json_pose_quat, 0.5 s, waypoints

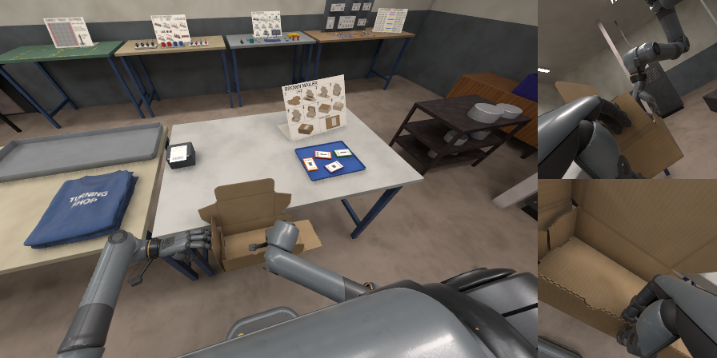R 354 -88 769, -33 9 -94, 94 -11 -33, 0, tips 16 35 122, 24 48 123, 6 51 124, -13 53 120. L 402 152 808, -10 -64 -76, -12 77 -63, 72, tips 17 -2 124, 28 -91 124, 6 -91 125, -17 -92 121. Base. Head -14 49. Camera 125 -19 1459, 64 -16 -75, -25 -97 0
{"right": {"position": [0.354, -0.088, 0.769], "rotation": [0.145, -0.739, -0.651, 0.092], "gripper": 0.000, "thumb": [0.016, 0.035, 0.122], "index": [0.024, 0.048, 0.123], "middle": [0.006, 0.051, 0.124], "ring": [-0.013, 0.053, 0.120]}, "left": {"position": [0.402, 0.152, 0.808], "rotation": [0.070, 0.041, -0.938, 0.337], "gripper": 0.072, "thumb": [0.017, -0.002, 0.124], "index": [0.028, -0.091, 0.124], "middle": [0.006, -0.091, 0.125], "ring": [-0.017, -0.092, 0.121]}, "base": [0.000, 0.000, 0.000], "head": [-0.251, 0.852]}

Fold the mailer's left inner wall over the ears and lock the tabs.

{"right": {"position": [0.354, -0.088, 0.770], "rotation": [0.145, -0.739, -0.652, 0.091], "thumb": [0.022, 0.065, 0.109], "index": [0.022, 0.026, 0.109], "middle": [0.006, 0.047, 0.121], "ring": [-0.013, 0.049, 0.118]}, "left": {"position": [0.403, 0.125, 0.818], "rotation": [0.067, 0.041, -0.941, 0.330], "gripper": 0.041, "thumb": [0.017, -0.017, 0.124], "index": [0.026, -0.072, 0.125], "middle": [0.006, -0.072, 0.125], "ring": [-0.015, -0.073, 0.121]}, "head": [-0.252, 0.852]}
